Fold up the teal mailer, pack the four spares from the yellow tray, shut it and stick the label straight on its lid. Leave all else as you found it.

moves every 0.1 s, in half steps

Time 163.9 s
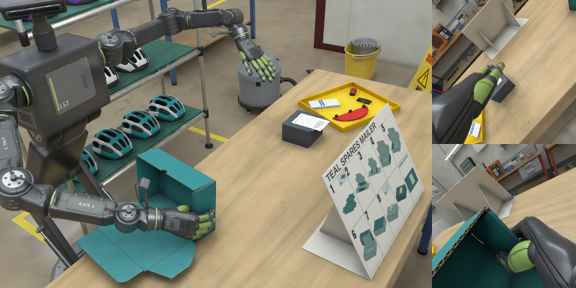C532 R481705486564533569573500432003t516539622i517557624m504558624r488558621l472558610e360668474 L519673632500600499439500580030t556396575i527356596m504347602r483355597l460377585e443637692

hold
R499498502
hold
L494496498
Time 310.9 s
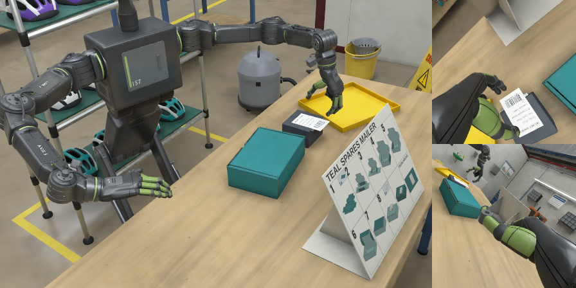C532 R445682473548586515583449523022t591568574i521604625m504606625r487607622l471604602e357633513 L579687594462588527429453552070t515496624i523411625m506411625r490460566l479461560e543642661

L534564499513500517500t500488500i500513500m500512500
L518564491515500518500t500488500i500513500m500512500
L512560491514500515500t500497500i500502500m500502500
L504536495507500509500t501484498i500507499m500507498r500499498l500499498
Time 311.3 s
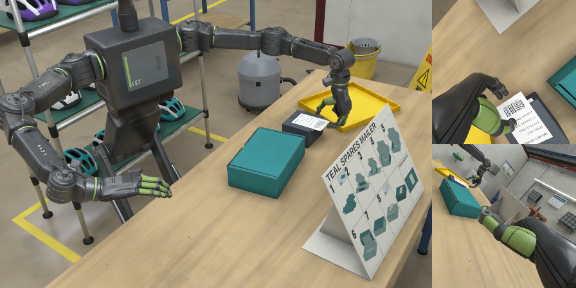C532 R445682473548586515583449523022t591568574i521604625m504606625r487607622l471604602e357633513 L583700593450579536436439547048t515485624i523422625m506422625r490460566l479461560e542646646

L500510500t500497500i500502500m500503500r500499500l500499500
L499498502t500497500
Lt500490499i500506500m500506500r500500499l501500500
L497500501500500500500t500502500i500500501m500500501r500501500l500501500
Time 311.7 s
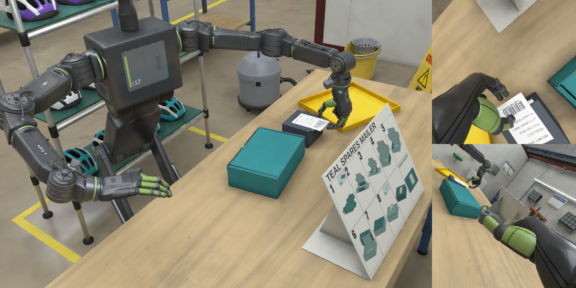C532 R445682473548586515583449523022t591568574i521604625m504606625r487607622l471604602e357633513 L583700593450579536436439547037t515478624i523426625m506427625r490459566l479460559e542647645

L497508503501500503500i500499500
L496516505503500503500t500507501r500500501
L495518509503500503500m500499500
L490514509
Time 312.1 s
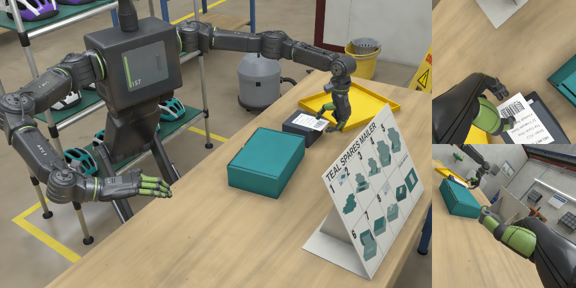C532 R445682473548586515583449523022t591568574i521604625m504606625r487607622l471604602e357633513 L583704594448577538438436546040t515481624i524426625m506426626r490460566l478461559e542648644

L487508512
L485502512500500500500
L489500507
hold
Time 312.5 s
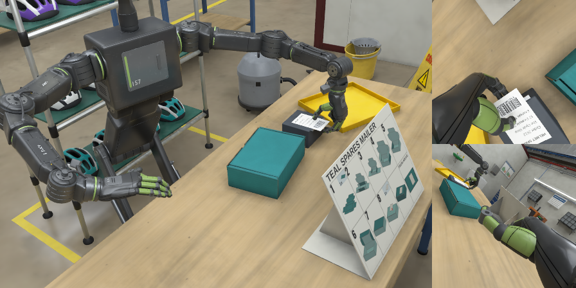C532 R445682473548586515583449523022t591568574i521604625m504606625r487607622l471604602e357633513 L580705595448577538438436546040t515481625i524425625m506426625r490460566l478461559e542649647

hold
L497498501
hold
Lt500494500i500504500m500505500
hold
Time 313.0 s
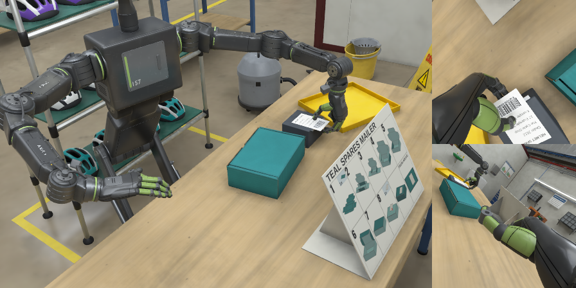C532 R445682473548586515583449523022t591568574i521604625m504606625r487607622l471604602e357633513 L580705595448577538438436546039t515480625i524426625m506427625r490460566l478461559e542649647

L499498502t500494500i500504500m500505500
Lt500495500i500504500m500505500
Lt500495500i500504500m500505500
Lt500495500i500504500m500505500
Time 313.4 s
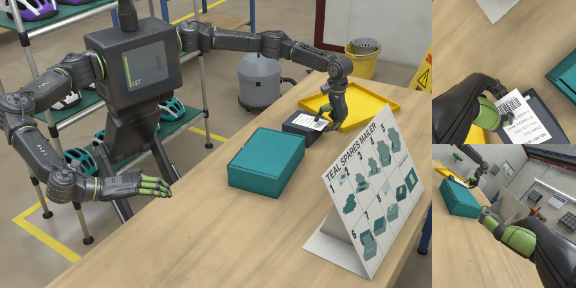C532 R445682473548586515583449523022t591568574i521604625m504606625r487607622l471604602e357633513 L581705595448577538438436546025t515473625i524432625m506434626r490460566l478461559e542649647

Lt500495500i500504500m500505500
Lt500496500i500504500m500505500
Lt500495500i500504500m500505500
Lt500495500i500504500m500505500
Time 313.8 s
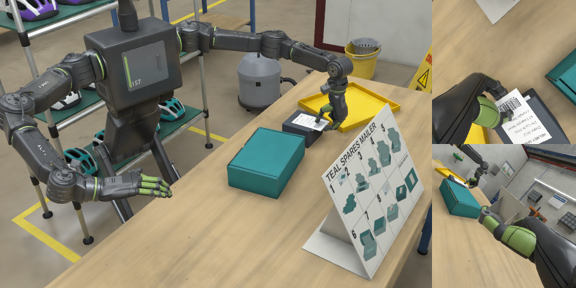C532 R445682473548586515583449523022t591568574i521604625m504606625r487607622l471604602e357633513 L581705595448577538438436546014t516467625i524436625m506440626r490460566l478461559e542649647

Lt499495500i500504500m500505500
Lt499495500i500504500m500506500
Li500505500m500506500
Lt500500499i500503500m500506499
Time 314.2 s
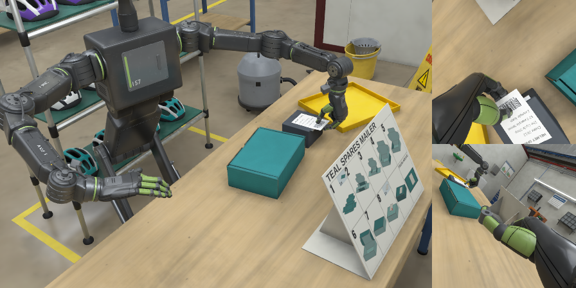C532 R445682473548586515583449523022t591568574i521604625m504606625r487607622l471604602e357633513 L581705595448577538438436546006t515464625i524440625m506445626r490460566l478461559e542649647

L497498503t501488496i499504498m500504497r500500499
Lt502477491i498508497m499507495r500500497l501499498
Lt504469486i498511495m499510493
Lt503472487i499509496r500500497l501499497
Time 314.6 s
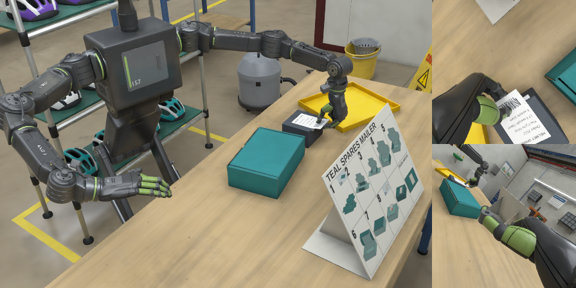C532 R445682473549586515583449523022t591568574i521604625m504606625r487607622l471604602e357633513 L580705596448577538438436546000t515460624i522446624m506447624r490460564l479461558e542649647

L501502503m499512494r500500497
Li499507497l500500498
Lr500500497l500500498
Lr500500497l500500498
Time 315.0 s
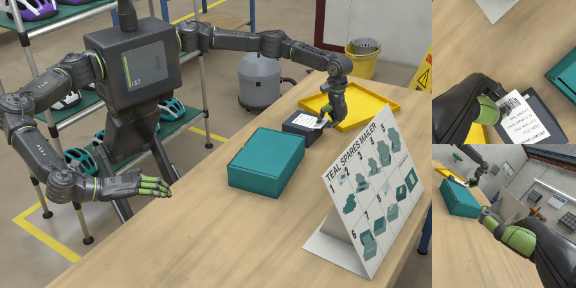C532 R445682473549586515583449523022t591568574i521604625m504606625r487607622l471604602e357633513 L580705596448577538438436546000t515459624i523446623m503448625r490460561l479460555e542649647

Ll500499498
Lr500499497l500499498
hold
Lm502512493l500499498
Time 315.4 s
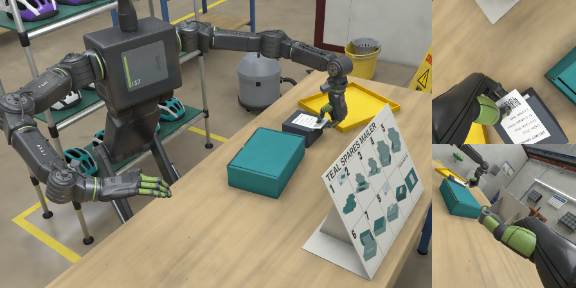C532 R445682473549586515583449523022t591568574i521604625m504606625r487607622l471604602e357633513 L580705596448577538438436546000t515459624i523446623m503448625r490459558l478459553e542649647

L497488508498500495500r500499498e504488518
L491474514493500489500
L482458521488500485500t502477489i498509496m504515490r499499499
L472446526487500483500t501482492i497512495m505519488r499498499
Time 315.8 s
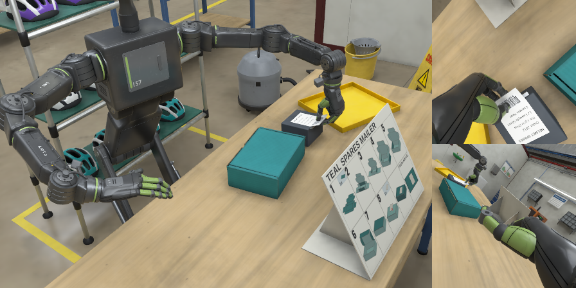C532 R445682472548586515583450523022t591568574i521604625m504606625r487607622l471604602e357633513 L579701597453581534435442549000t515453621i524443624m501443627r490458556l478458551e543647657

L467440528486500480500t501485493i497514495m503521487
L462438523485500482500t501487494m498520488
L463436521487498483500m498521487
L465430521490498486500m497518489
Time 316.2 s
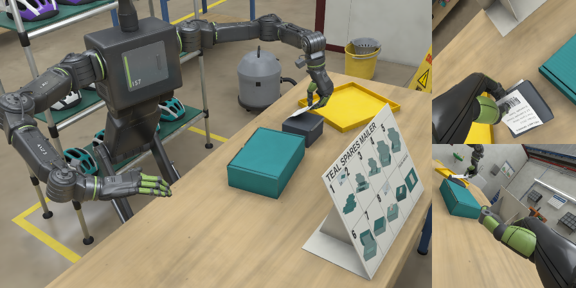C532 R445682473548586515583449523022t591568574i521604625m504606625r487607622l471604602e357633513 L572689602465590525427457554000t515454622i523444625m508445626r490457556l478458551e541643674

L469434523491500488500
L471436522494500492500
L472428520498500499500
Rl501500501 L473422516501500504500
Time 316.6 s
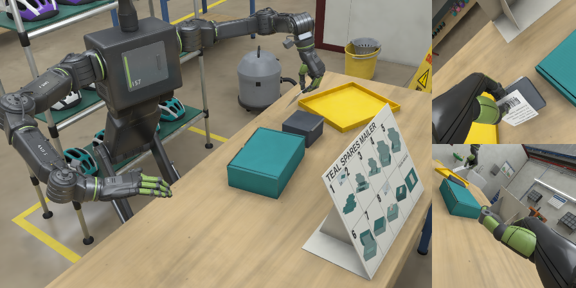C532 R445682473548586515583449523022t591568574i521604625m504606625r487607622l471604602e357633513 L565675607471593521424465555000t515454622i523445625m508445626r490457556l478458551e539640681

L482448509
Rl501500500 L493482502
hold
L499498502502500501500t502485493i497512494
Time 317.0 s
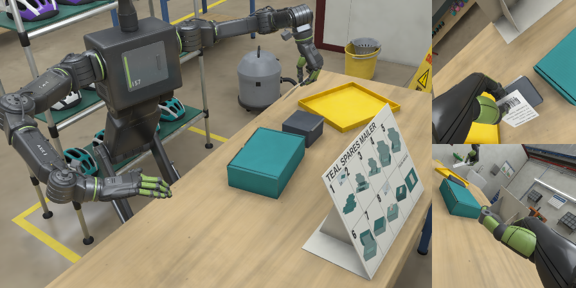C532 R445682473548586515583449523022t591568574i521604625m504606625r487607622l471603603e357633513 L563668607470593521425463555000t515454622i523445625m508445626r490457556l478458551e539638680

hold
hold
R530504536500492500500 L478508471499498502500
R564510570502484501500 L458518438499494502500
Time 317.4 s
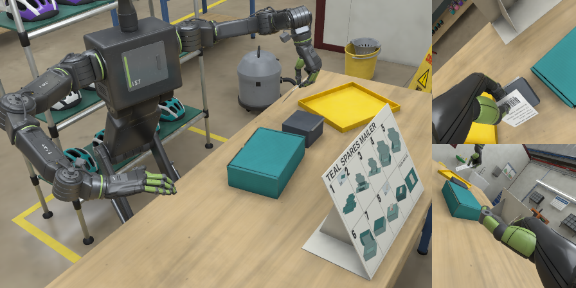C532 R447682476548586516583449525022t591568574i521604625m504606625r487607622l471603603e358633513 L562669605469593521425462554000t515455622i522445624m508446626r490457556l478458551e540639678

R576514578502482501500 L450518425501492503500e516502442
R571514574502482501500 L448514424501492504500e514498435
R573512575502482501500 L444512425499492504500e511500434
R575514575502482501500 L443514427499490502500t503485494m497517489
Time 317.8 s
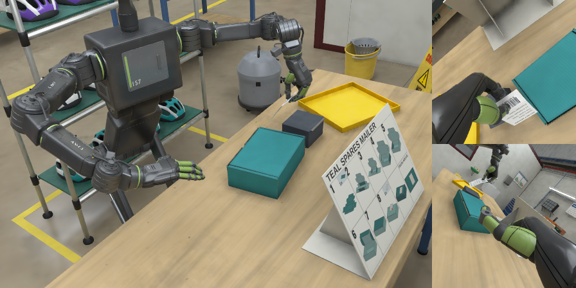C532 R464686493544586524579450535022t591568574i521604625m504606625r487607622l471603603e367633511 L550673588465592520423460549000t515455622i522445624m508446626r490457556l478458551e543639665

R580516575502482501500 L446514430499490502500
R581520577502482501500 L449514429499492504500
R573522581500482500500 L449516429499492504500
R564522584500482500500e564510506 L449516429499492504500
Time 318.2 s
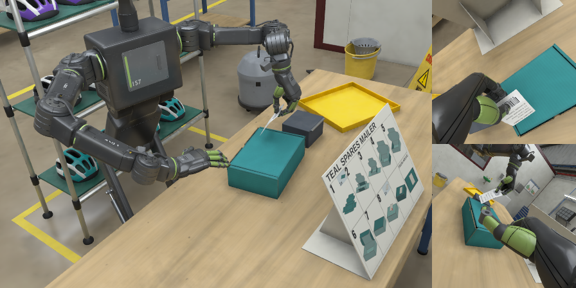C532 R483691512539587531573450547022t591568574i521604625m504606625r487607622l471603603e382636510 L538677570461591517420458543000t514455622i521445624m505447625r490457556l478458551e543641649

R551522588502484501500e559510506 L446516430499492502500
R546524591502486501500e552514508 L446512436499492502500
R544524590501486498500e552516510 L463506461
R542520585501486498500e553518512
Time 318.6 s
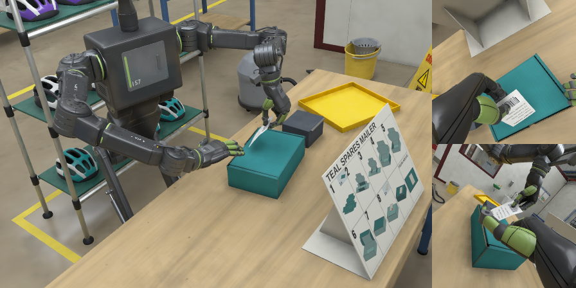C532 R494697532535586537567450555022t591568574i521604625m504606625r487607622l471603603e394638512 L529680558460590515419457540000t514455622i521445624m505447625r490457556l478458551e541642635

R526512554
R510500520
R499496502500500500500
hold
